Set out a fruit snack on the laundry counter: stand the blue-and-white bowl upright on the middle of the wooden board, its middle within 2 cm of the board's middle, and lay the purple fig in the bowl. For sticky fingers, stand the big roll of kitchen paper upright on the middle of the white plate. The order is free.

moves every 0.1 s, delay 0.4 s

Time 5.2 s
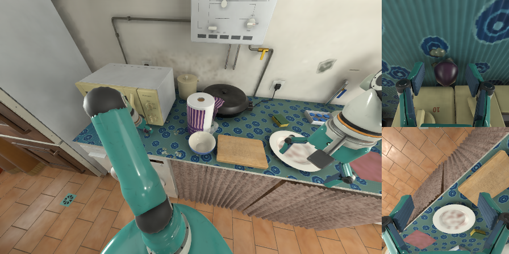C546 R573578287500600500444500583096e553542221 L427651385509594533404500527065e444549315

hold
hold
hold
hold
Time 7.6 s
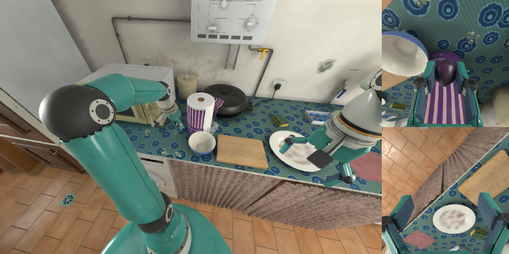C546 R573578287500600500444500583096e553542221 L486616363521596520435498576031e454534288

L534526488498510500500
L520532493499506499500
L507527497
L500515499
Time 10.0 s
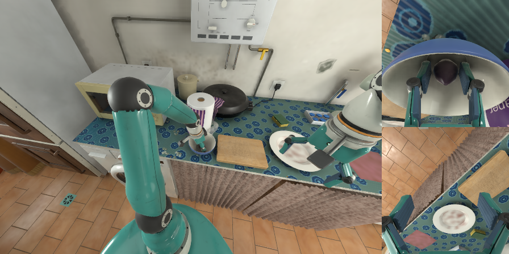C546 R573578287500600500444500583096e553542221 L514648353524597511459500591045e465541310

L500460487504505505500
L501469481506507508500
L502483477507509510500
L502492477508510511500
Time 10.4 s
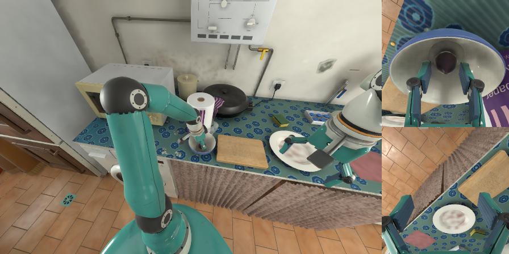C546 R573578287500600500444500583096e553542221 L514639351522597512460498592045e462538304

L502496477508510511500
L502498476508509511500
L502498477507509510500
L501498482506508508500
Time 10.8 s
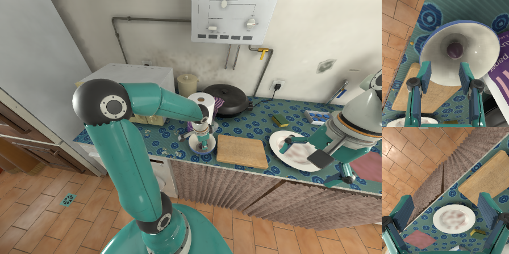C546 R573578287500600500444500583096e553542221 L515631344512597519471485595045e459535297

L501498487504505506500
L500498493502503503500
hold
hold
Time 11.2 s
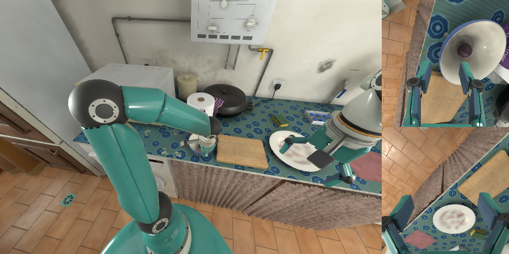C546 R573578287500600500444500583096e553542221 L515630334500595530488470595045e459535295

L500509504499500500503
L500520508500500500495
L499524509
L498521508
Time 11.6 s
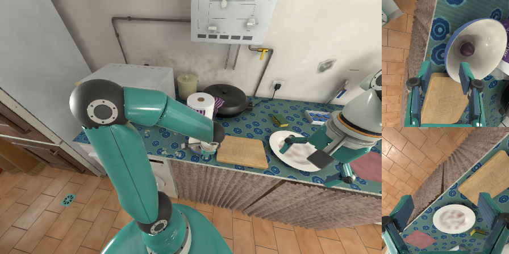C546 R573578287500600500444500583096e553542221 L515630331498594533493467594045e459535295

L499512504
hold
hold
L499498500500500500460
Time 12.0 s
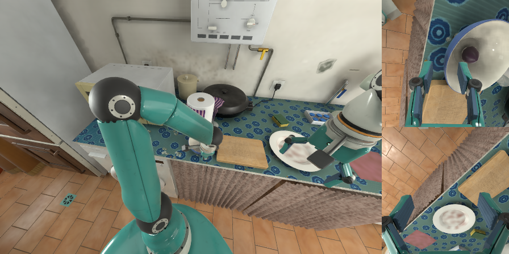C546 R573578287500600500444500583096e553542221 L515638334497595532493467594040e464535298

hold
hold
hold
hold
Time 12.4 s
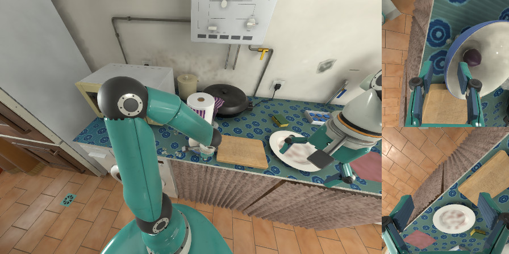C546 R573578287500600500444500583096e553542221 L515641335498594533493467594040e467536301

hold
hold
hold
hold
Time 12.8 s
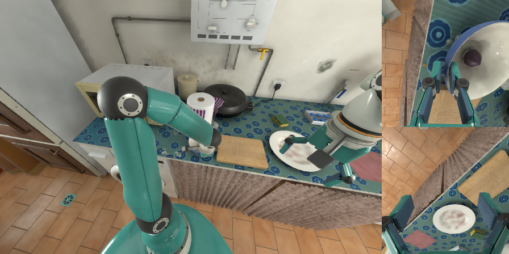C546 R573578287500600500444500583096e553542221 L515641335498595532493467594009e467536301

hold
L500486497
L502473494
L510461493501504499500
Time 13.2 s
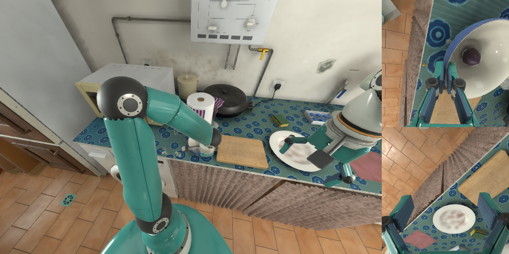C546 R573578287500600500444500583096e553542221 L515641335498595533493467594004e466536301

R499498499 L518458492501509500500
L528470494501514500500
L536486498501517500500
L539496500501518500500
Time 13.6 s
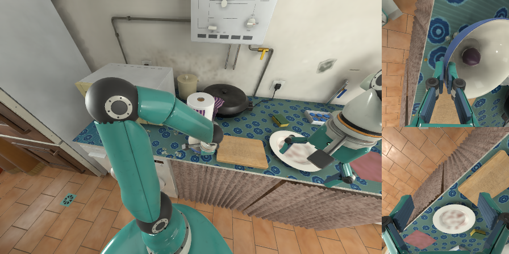C546 R573578287500600500444500583096e553542221 L516634334498595532494468595004e463535298

L539498500501518499500
L538499501501518499500
L537500502501518499500
L538501502501518499500
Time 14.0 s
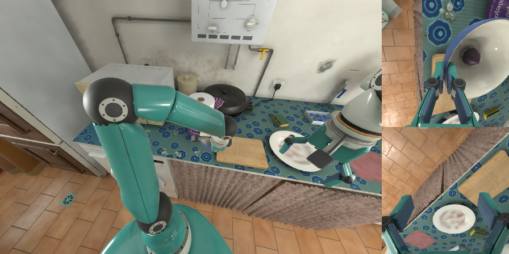C546 R572578287500600500444500583096e553542221 L531624332505595531518468593004e466535297

L537501502501517499500
L530500502501514499500
L521498502501510499500
L511497501501505499500
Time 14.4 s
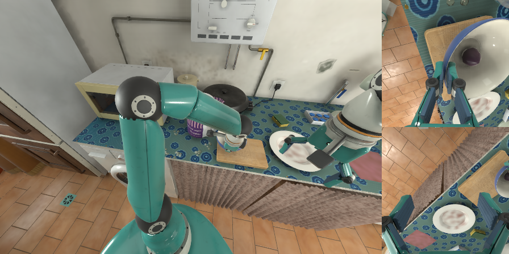C546 R572578287500600500444500583096e553542221 L546625332513595529540469586004e475536300

L503497500
hold
hold
L499497500502500499500
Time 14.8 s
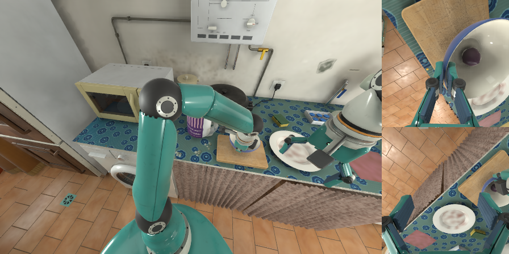C546 R572578287500600500444500583096e553542221 L558627333518595525555469577004e485539304

L499499499
L499506499
L500515499
L500517500
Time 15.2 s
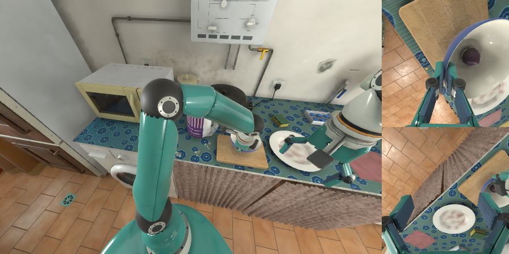C546 R572578287500600500444500583096e553542221 L558627333519595526555468577004e485539304

L500514500500500500532
L499507499
hold
hold
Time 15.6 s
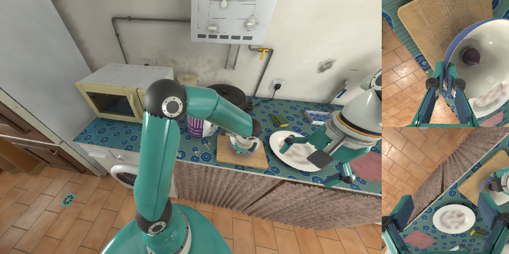C546 R572578287500600500444500583096e553542221 L558633333519595527555467577004e487540305

hold
hold
hold
hold
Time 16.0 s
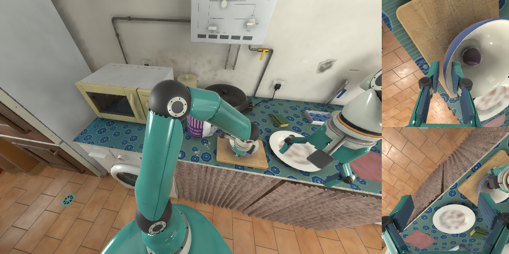C546 R573578287500600500444500583096e553542221 L558635333519595527555467577026e488540306

L497485496
L493471494
L488459500501505503500
L483454509502509507509
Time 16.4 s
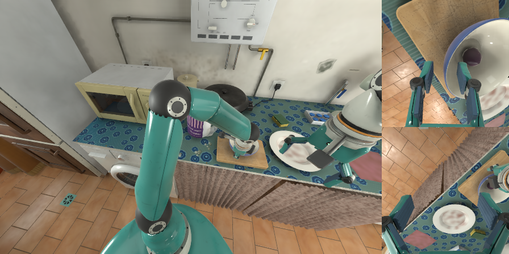C546 R572578287500600500444500583096e553542221 L558635333519595527555467577038e488540306

L481454519503511509500
L480457528503511510520
L478459533503510510500
L477460534503509509516
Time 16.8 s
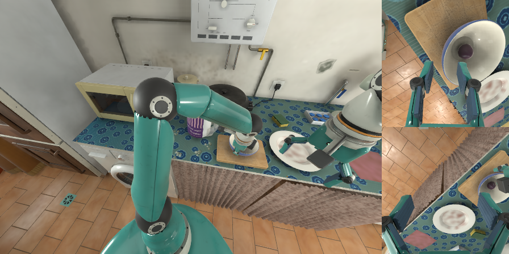C546 R573578287500600500444500583096e553542222 L554622333517595527560468573038e482538303

L477462536504509508500
L477464537504509508511
L477467539503509509500
L476471541503509509500
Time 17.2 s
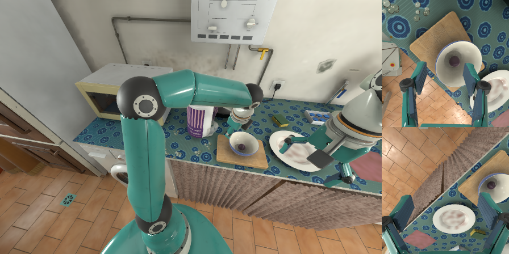C546 R572578287500600500444500583096e553542221 L545604345509595529575475562060e475536301

L475476544504509508500
L475480546504509508500
L474486547504510508500
L474492548504510507500
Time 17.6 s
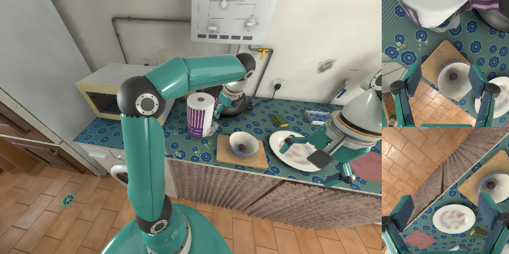C546 R572578287500600500444500583096e553542221 L536589362502595532585482549074e474537303

L474498549505509507500
L474503549505509506500
L474507548505510506500
L475510546504509505500
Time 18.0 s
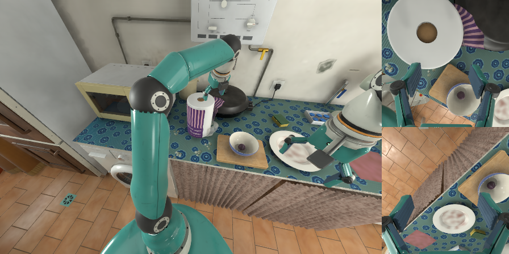C546 R572578287500600500444500583096e553542221 L523582384496593537594491534074e478541311

L480511538504507504500
L486509528503505503500
L493504514
hold
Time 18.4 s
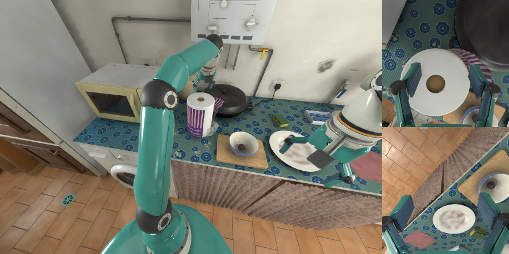C546 R573578287500600500444500583096e553542221 L512585405493590543598498520074e479548320

L500498500501500500500
hold
L500501500
L500512499
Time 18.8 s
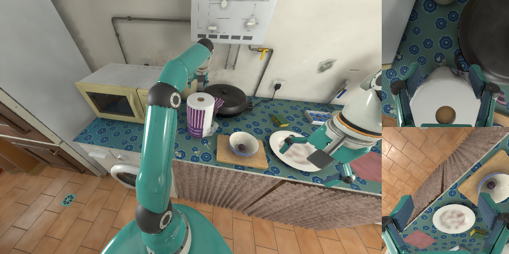C546 R572578287500600500444500583096e553542221 L508588413493589545599500516074e480551323

L500522499
L500522495
L500517490
L495509485495496499500
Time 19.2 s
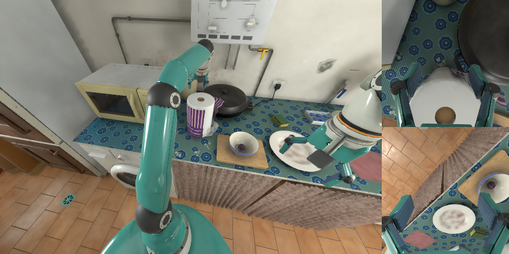C546 R572578287500600500444500583096e553542221 L508589413493589546599500515074e480551323

L489503482490492498500
L485502481488490497500
R499498501 L484501478486488496500
R497500503503497500500 L486501476486487496500
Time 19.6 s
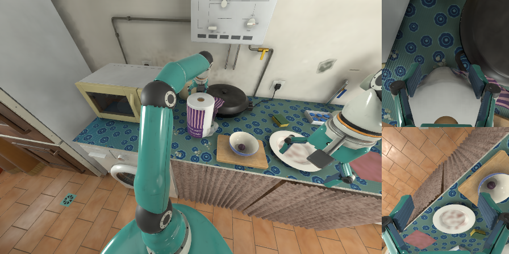C546 R572578287500600500444500583096e553542221 L508598410493589546599500516075e477549321

R496503507507494500500 L487500476487488496500
R494504511510491500500 L488500475487488495500
R492505515512489499497 L489500475487487494500
R491506516513487499500 L491500476487487493500
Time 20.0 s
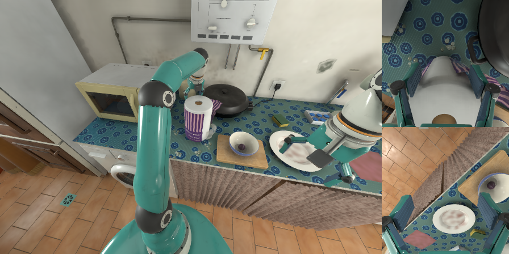C546 R572578287500600500443500582096e553542222 L502600401492596527594499533074e475549321

R491507516514487500479 L492500476488488492500
R492507516514488500500 L492500476489488492500
R492507516514488500471 L493499476489487492500
R492507516515488499500 L494499477489487491500
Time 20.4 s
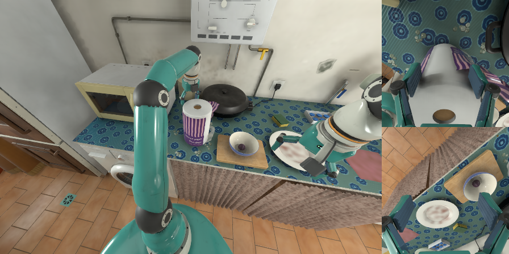C546 R570581293499599515432488572096e552539217 L497601391497600506586500550074e472548321

R492507516515488499473 L495500477490487491500
R491507516514488500500 L496500476490487491500
R491507516514487500470 L497500475491487490500
R490507516514487500500 L498500476492487489500
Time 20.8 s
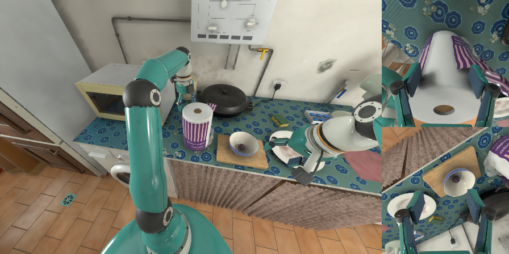C546 R566585301494593537418474552057e552537209 L494601379512599488573499568074e466546317

R490506515514487500477 L499500475492487489500
R490505515514488500500 L501499475493487490500
R490506516514488499483 L502499477494488490505
R489506516513487499500 L501500483495490490500
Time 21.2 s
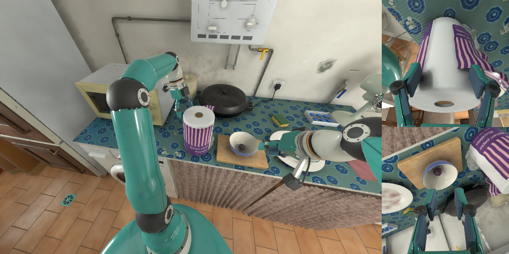C546 R562589308486583554410466529022e553537207 L493602369530593480558499581074e460542311

R489507516513487499500 L499501489495492491520
R489508516514488499500 L496503493495491489500
R489508516514488498500 L494505494495490487516
R488508516514488498500 L495505494495489486500
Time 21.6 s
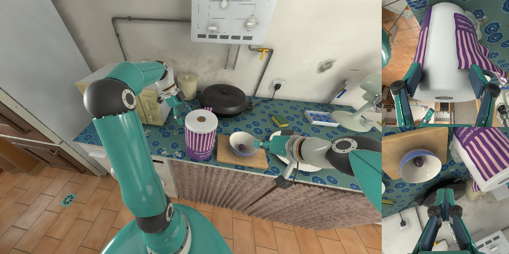C546 R558592315477573565407464508000e555537208 L493603360546586478544499590074e457539304

R487508516515488498500 L497503493496489485500
R487509516515488498500 L498502493497489485500
R487508516515489498500 L499502493497490485500
R487507516515489498500 L500502493497490485500
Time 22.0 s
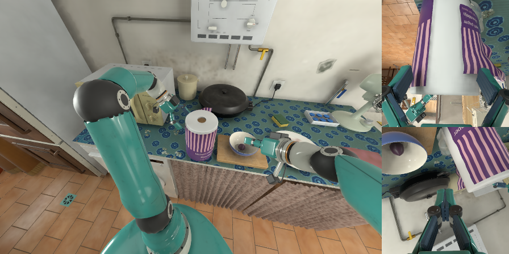C546 R552597323464558573407467480000e558540213 L492605357566573481528500596096e455538300

R486508515515489498500 L500502493498489485500
R486508514516490498500 L500501492499489485500
R487509513516490499500 L501501492500489485500
R487509513516490499500 L501501493500490485500
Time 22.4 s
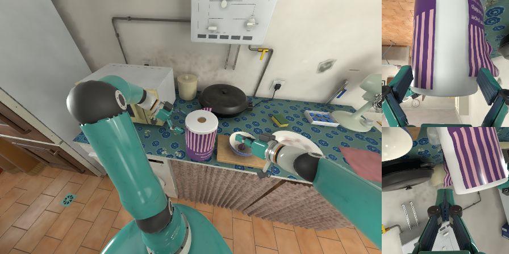C546 R547601329454544577411475461000e560544219 L491607354581557489514500599096e454537299

R488509512516491499500 L501501494500490486500
R490507509513493499500 L501500495501492489500
R492504506509495499500 L501500496501495493500
L500499498500498496500
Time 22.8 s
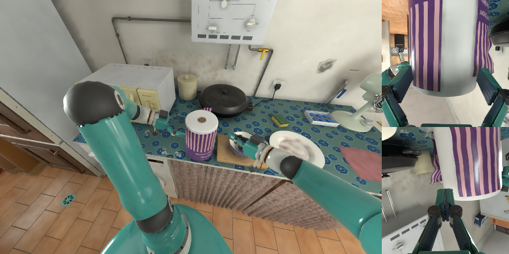C546 R542605335443528577418488444000e563550229 L492608351593537503497500600096e453537298

R498499501
L500498499500500500500
hold
hold
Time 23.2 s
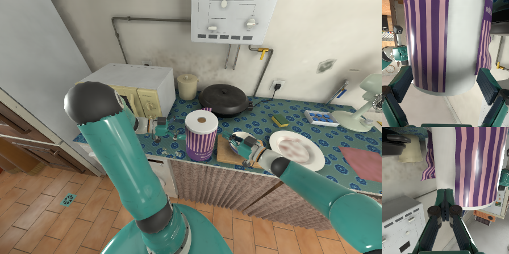C546 R538608339436516575424500435000e565558237 L492609349596523513486500599096e451538300

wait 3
R499497500
hold
hold
R500498499
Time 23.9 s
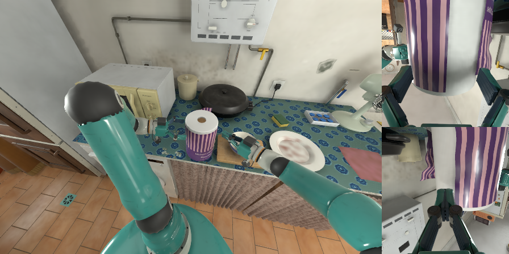C546 R538608339436516575424500435000e565558237 L492609349597523513486500599096e451538300

hold
R496498501 L504499499
R489498505 L511499497
R485499507 L516498495
R484499507 L516498494
R488495505 L512495495
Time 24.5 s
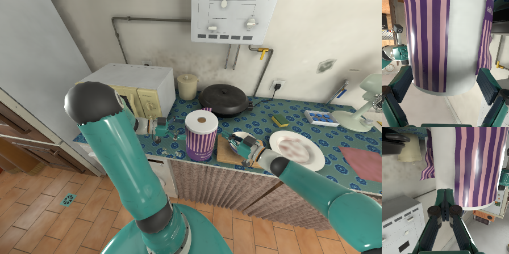C546 R537608339436516575424500435000e565558237 L492609349597523513486500599096e451538300

R491489502 L508489495
R492480502 L507481496
R493472501 L505474496
R493470501 L504472496
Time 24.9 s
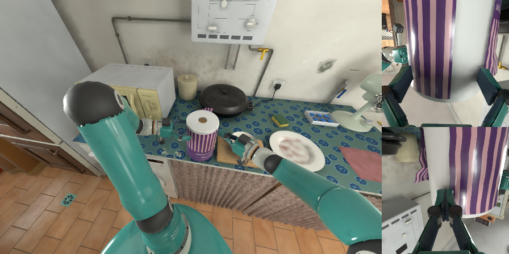C546 R533608342436516576423499436000e562558239 L498609348596523514485500599096e453537298

R494473501 L503474496
R495481501 L503481497
R495490501501499500500 L503490497
hold
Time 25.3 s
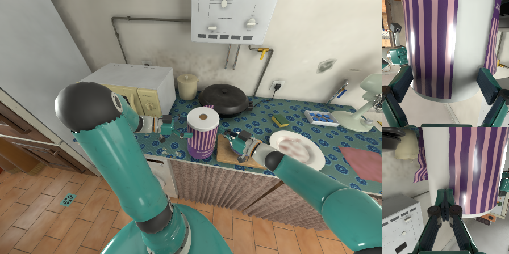C546 R532602342436516576423499436000e560555236 L499602348596523516484501599096e455535292

R496497501
R496497501
R496492501 L503492498
R496483500 L502483498
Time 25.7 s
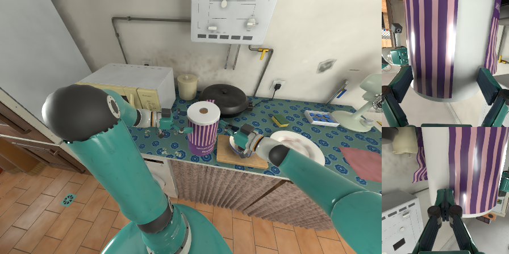C546 R532595342436516575424500435000e559553234 L499595347596523515484501599096e456533287

R499472499500501500500 L505473497501503500500
R504463498500503499500 L510464497501504500500
R515462497500506500500 L522463498501505500500
R530470496501508500500 L537471499501506500500
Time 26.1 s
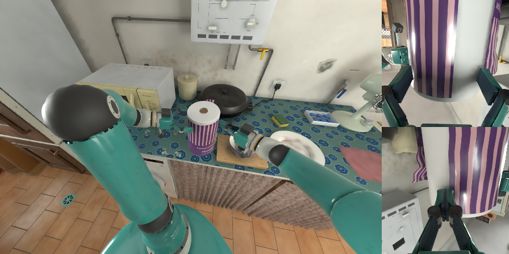C546 R532594342436515575424500435000e559552234 L499594347596523515484501599096e456533286

R541480496501510500500 L548481499501507499500
R546489496500511500500 L553489499501508499500
R546495496500511500500 L553495499501507499500
R546497496500510500500 L553496499501507499500
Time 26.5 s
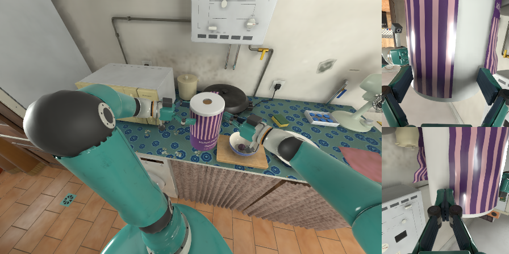C546 R538580341441516579420500441000e559547227 L505580348597523512488501599096e457531278

R546497496500510500500 L553496498501507500500
R547496496500510500500 L554496499501507500500
R547495496500510500500 L553496498501507499500
R547496496500510500500 L553496498500507499500
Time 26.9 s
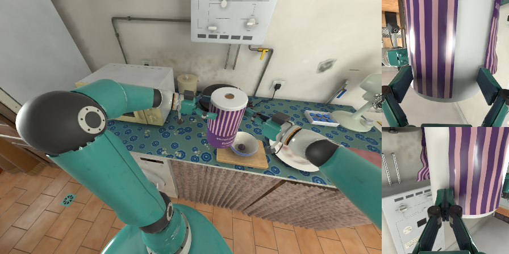C546 R556577339453516587412500453000e563547222 L524577348597523504495501600096e453533282

R546496496500510500500 L553496498501507499500
R546496497500510500500 L554496498501506499500
R546496497500510500500 L554496498501506499500
R546496497500510500500 L553496498501507500500
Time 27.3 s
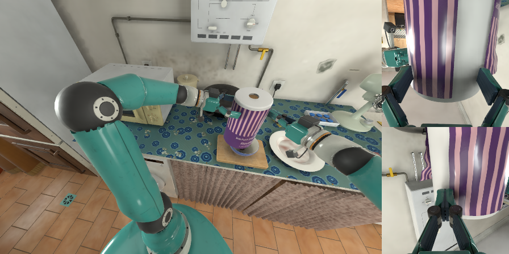C546 R577576337467516593406500467000e568548219 L547577349597523496504500600096e456535294

R546496497501510500500 L553497498501507500500
R546496497501510499500 L553496498501506499500
R545497497500510500500 L553497498500506499500
R545498497500510500500 L553498497500506499500
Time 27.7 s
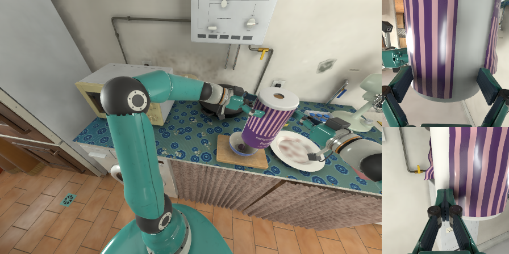C546 R598576335482516597402500481000e573551217 L569576349597523489511501599096e467539306

R545502497500509500500 L552503497501506499500
R544508498500509500500 L551508497501506499500
R542516498500509500500 L549516497501506499500
R537523498500508500500 L545523498501505499500
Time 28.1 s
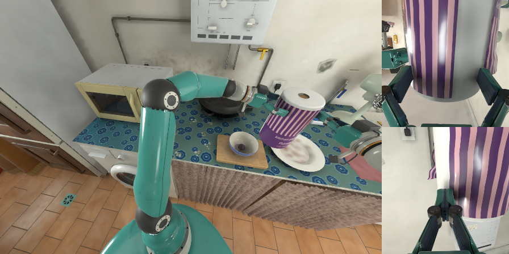C546 R620576333497516599400500497000e579556218 L592576350596523481519501598096e483545315

R531527499500507499500 L538528497500505499500
R524529499501505499500 L529530496500504499500
R515527500501503500500 L521527496501503499500
R508521500500502500500 L513520496
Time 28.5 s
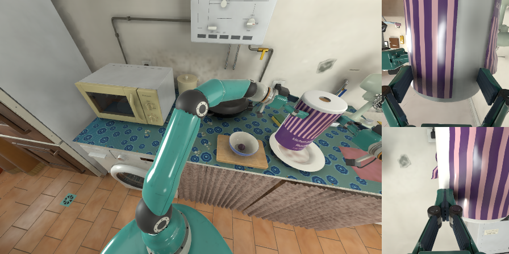C546 R642582331512516598401499512000e586567222 L616582350594523474527500596096e506561323

R502512501 L506512496
L502504496
hold
L500498496501502500500
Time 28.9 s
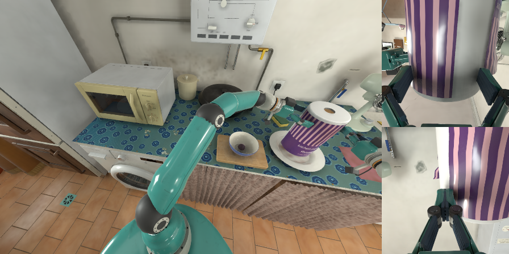C546 R652594330519516597402500519000e590573223 L627594350593523471530501595096e515570325

hold
hold
R497498501 L501498496
R498502501 L502502496
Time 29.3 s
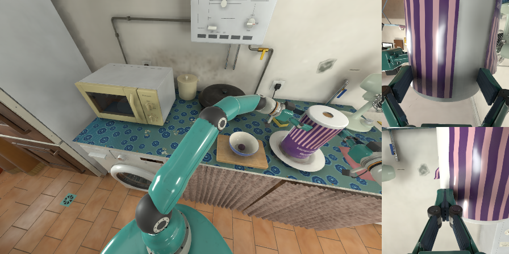C546 R653598330520516597402500520000e591575224 L628598350593522471530501595096e517573325

R499507501500500500500 L503507496
R499510502 L503511496
R499510502 L502511496
R497509501 L501509496
